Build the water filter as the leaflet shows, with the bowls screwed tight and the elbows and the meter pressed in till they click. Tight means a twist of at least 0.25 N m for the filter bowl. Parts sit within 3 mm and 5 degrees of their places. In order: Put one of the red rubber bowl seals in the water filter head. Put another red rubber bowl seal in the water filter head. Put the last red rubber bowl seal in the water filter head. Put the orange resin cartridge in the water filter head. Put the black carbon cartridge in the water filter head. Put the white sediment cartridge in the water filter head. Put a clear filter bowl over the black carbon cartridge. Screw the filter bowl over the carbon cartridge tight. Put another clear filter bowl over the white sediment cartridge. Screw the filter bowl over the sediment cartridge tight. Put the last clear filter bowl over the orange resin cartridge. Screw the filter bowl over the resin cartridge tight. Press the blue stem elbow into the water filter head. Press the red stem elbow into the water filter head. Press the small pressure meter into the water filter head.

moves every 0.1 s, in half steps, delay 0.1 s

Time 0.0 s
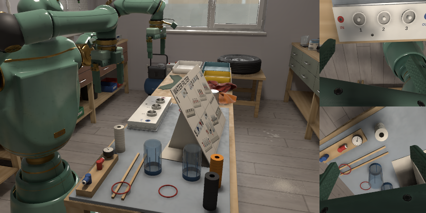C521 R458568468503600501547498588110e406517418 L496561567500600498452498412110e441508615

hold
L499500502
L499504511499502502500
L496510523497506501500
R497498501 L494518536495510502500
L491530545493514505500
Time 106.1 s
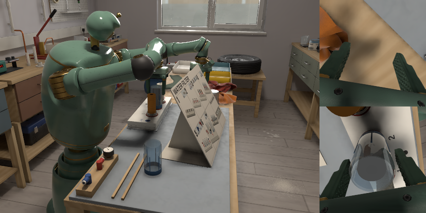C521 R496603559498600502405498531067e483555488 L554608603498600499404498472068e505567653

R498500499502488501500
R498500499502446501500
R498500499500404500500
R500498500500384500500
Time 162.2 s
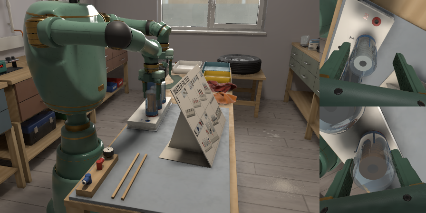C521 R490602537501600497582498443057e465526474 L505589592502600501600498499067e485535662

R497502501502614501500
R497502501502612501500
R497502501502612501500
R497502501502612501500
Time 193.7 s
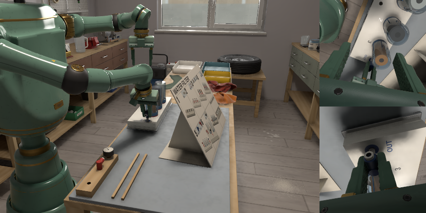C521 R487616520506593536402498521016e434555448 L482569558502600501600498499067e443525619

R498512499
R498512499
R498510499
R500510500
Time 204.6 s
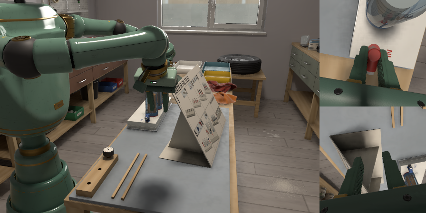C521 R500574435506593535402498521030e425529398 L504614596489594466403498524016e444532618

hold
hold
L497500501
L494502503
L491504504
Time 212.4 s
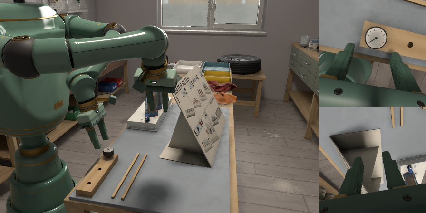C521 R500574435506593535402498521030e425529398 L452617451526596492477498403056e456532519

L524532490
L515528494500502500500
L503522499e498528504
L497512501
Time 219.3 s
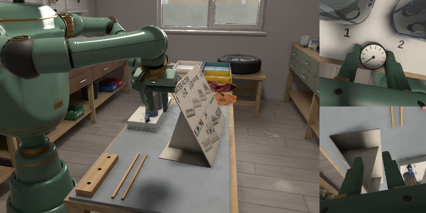C521 R500574435506593535402498521030e425529398 L483620571525596491476498403037e433529627

hold
hold
L500498500500500500500
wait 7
L500498500500500500514
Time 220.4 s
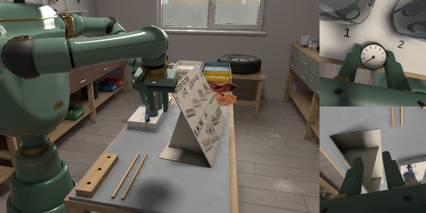C521 R500574435506593535402498521030e425529398 L483620571525596491476498403037e433529627

hold
L497500501
hold
hold
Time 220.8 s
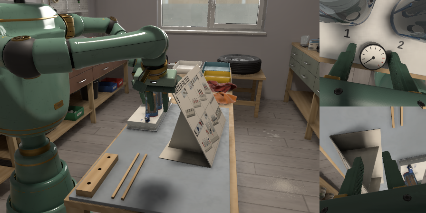C521 R500574435506593535402498521030e425529398 L484620571525596491476498403051e433529627

hold
L496478503
L495452502
L495426497
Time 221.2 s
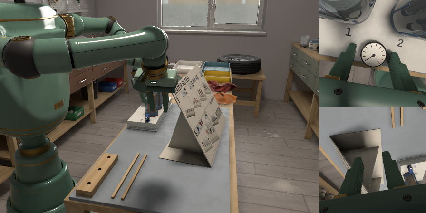C521 R500574435506593535402498521030e425529398 L483617571525596491476498403051e432528628

L496408491500500500540
L502394485502500501540
L510388478502500501540
L517392468500500500524
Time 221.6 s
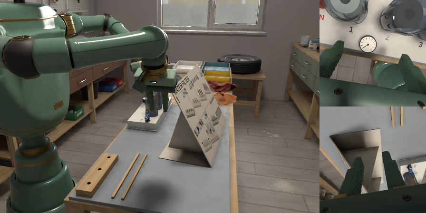C521 R500574435506593535402498521030e425529398 L483596569525596492476498403095e427525631

Re498500499 L524400456e539460476
L530424437
L534448423
L528472429
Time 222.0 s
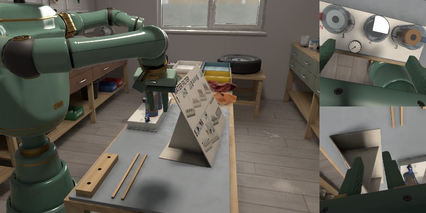C521 R500574435506593535402498521030e425529398 L489577558525596492476498403110e434517626

L520492447
L509500471
hold
hold
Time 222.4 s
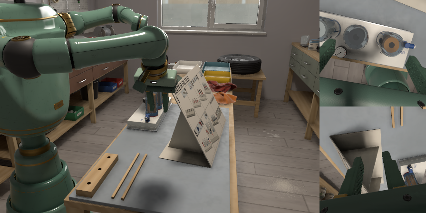C521 R500574435506593535402498521030e425529398 L492575548525596492476498403110e444513617

L497498501500500500500
hold
L500498500
hold
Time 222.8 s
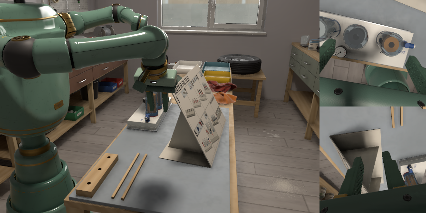C521 R500574435506593535402498521030e425529398 L492575548525596492476498403110e444512617

hold
hold
hold
hold
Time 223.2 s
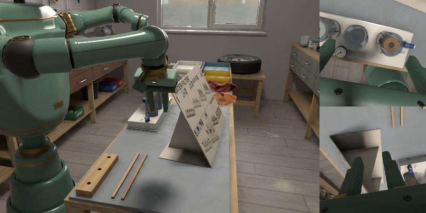C521 R500574435506593535402498521030e425529398 L492575548525596492476498403110e444512617

done
